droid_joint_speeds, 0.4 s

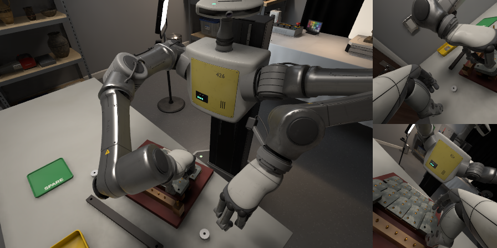R joints 110 7 -108 44 -22 107 44, 512 148 80, -7 -2 -100, -99 -13 7, 61, tips 12 12 134, 26 89 135, 6 90 135, -11 44 72. L joints 128 101 -122 139 77 -51 53, 527 330 127, 0 0 -100, -97 23 0, 35, tips 14 -25 134, 25 -76 135, 7 -77 135, -11 -43 71. Torso joints 556. Base. Camera 772 408 589, -58 -50 -64, -63 78 -4

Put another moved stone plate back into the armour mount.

[-0.03, -0.02, -0.01, 0.00, -0.02, -0.03, -0.01, 0.41, 0.000, 0.000, 0.000, 0.000, 0.000, 0.000, 0.000, 0.000, 0.000, 0.000, 0.000, 0.000, 0.00, 0.00, 0.00, 0.00, 0.00, 0.00, 0.00, 0.65, 0.000, 0.000, 0.000, 0.000, 0.000, 0.000, 0.000, 0.000, 0.000, 0.000, 0.000, 0.000, 0.000, 0.000, 0.000, 0.000]
